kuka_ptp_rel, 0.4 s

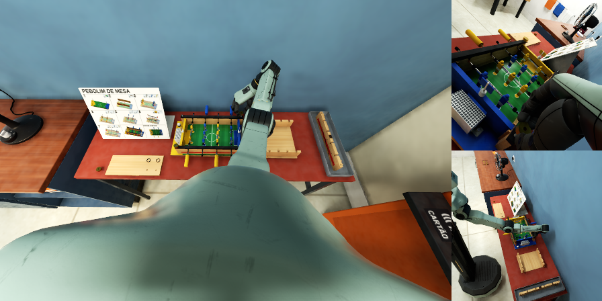R joints 7 58 36 34 -110 -112, 716 24 129, -1 0 -100, -38 93 0, 17, tips 19 39 148, 31 74 149, 8 75 150, -14 51 67. Torso joints 666. Base. Head 10 62. Camera 93 11 807, 46 8 -88, 17 -99 0

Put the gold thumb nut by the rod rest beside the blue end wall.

PTP_REL {A1 -0.02, A2 0.15, A3 -1.05, A4 -0.18, A5 0.79, A6 -0.54}
GRIP(1.9)
SET_middle({middle_x -0.7, middle_y -1.0, middle_z -1.3})
